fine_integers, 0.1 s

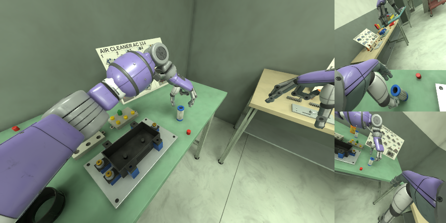R 439 -349 1052, -1 0 -100, 90 43 -1, 96, tips 15 -12 123, 23 106 124, 6 106 125, -10 41 66. L 605 -64 947, 0 0 -100, -4 100 0, 57, tips 15 -11 124, 23 -83 126, 6 -83 125, -10 -41 66. Base. Head 0 41. Camera 186 0 1267, 75 0 -66, 0 -100 0
43854,-34947,105186,-16707,-26565,71,9600,1526,-1239,12297,2323,10640,12400,601,10593,12548,-993,4055,6595,60471,-6427,94743,-617,31363,24,5669,1509,-1126,12425,2343,-8295,12563,604,-8295,12534,-985,-4056,6631,0,0,0,16,7197

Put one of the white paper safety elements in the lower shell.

43850,-34948,105188,-16721,-26547,63,9600,1532,-1242,12313,2312,10582,12460,599,10571,12544,-992,4055,6605,60460,-6374,94348,-686,31405,23,5700,1576,-1128,12422,2346,-8274,12563,607,-8269,12527,-984,-4066,6633,3,-8,1,18,7189
